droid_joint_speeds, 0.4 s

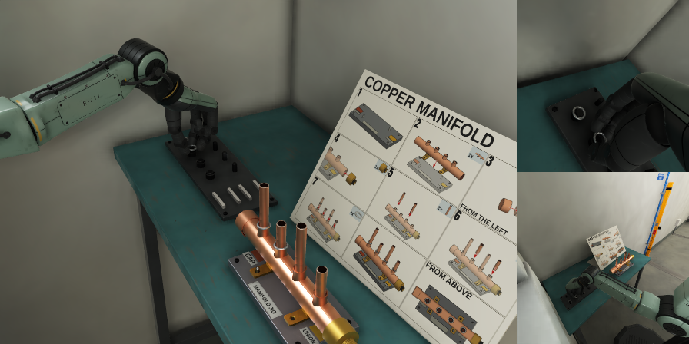R joints 9 -1 100 5 -63 -9, 574 -46 37, 0 0 -100, 100 -3 0, 15, tips 20 39 148, 31 72 150, 8 73 150, -13 49 75. Torso joints 763. Base. Camera -189 -780 641, 68 49 -54, 59 -81 0

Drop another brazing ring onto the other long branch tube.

[0.18, -0.01, 0.41, 0.10, -0.42, -0.14, 1.00, 0.000, 0.000, 0.000, 0.000, 0.000, 0.000, 0.000, 0.000, 0.000, 0.000, 0.000, 0.000, 0.000, 0.000, 0.000, 0.000]
